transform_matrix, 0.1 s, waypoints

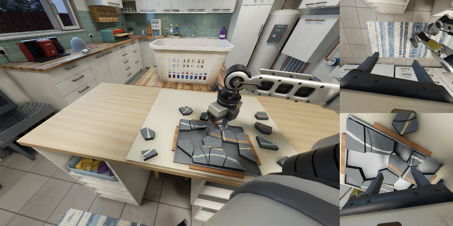R 295 -362 71, 0 0 -100, -4 -100 0, 75. L 289 341 115, 1 -1 -100, -77 -64 0, 92. Base. Head -29 40. Camera 114 -42 410, 67 -37 -64, -49 -87 0
right matrix: 0.999 -0.037 0.004 0.295 -0.037 -0.999 0.001 -0.362 0.004 -0.001 -1.000 0.071; gripper: 0.075
left matrix: 0.640 -0.769 0.007 0.289 -0.769 -0.640 -0.008 0.341 0.011 0.000 -1.000 0.115; gripper: 0.092
base: 0.000 0.000 0.000
head: -0.512 0.699

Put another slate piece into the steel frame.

right matrix: 0.961 -0.276 -0.001 0.285 -0.276 -0.961 -0.006 -0.463 0.001 0.006 -1.000 0.071
left matrix: 0.634 -0.773 -0.001 0.289 -0.773 -0.634 -0.007 0.342 0.005 0.005 -1.000 0.114
head: -0.500 0.699
